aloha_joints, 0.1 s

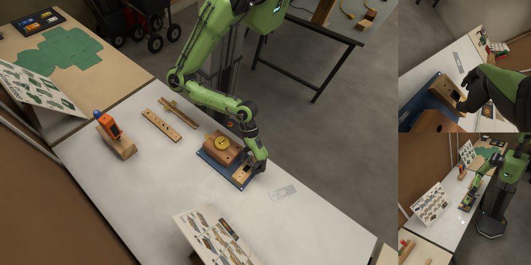R joints -22 28 122 -63 6, 370 -322 77, 2 -38 -92, 99 10 -2, 40, tips 15 19 125, 24 74 126, 6 74 125, -10 40 66. Torso joints 857. Base. Camera 473 -685 806, -40 37 -84, 68 74 1
[-0.385, 0.488, 2.122, -1.105, 0.098, 0.42, 0.015, 0.019, 0.125, 0.024, 0.074, 0.126, 0.006, 0.074, 0.125, -0.010, 0.040, 0.066, 0.857, 0.000, 0.000, 0.000]

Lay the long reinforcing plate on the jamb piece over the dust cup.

[-0.381, 0.490, 2.132, -1.121, 0.101, 0.42, 0.015, 0.019, 0.125, 0.024, 0.074, 0.126, 0.006, 0.074, 0.125, -0.010, 0.040, 0.066, 0.857, 0.000, 0.000, 0.000]
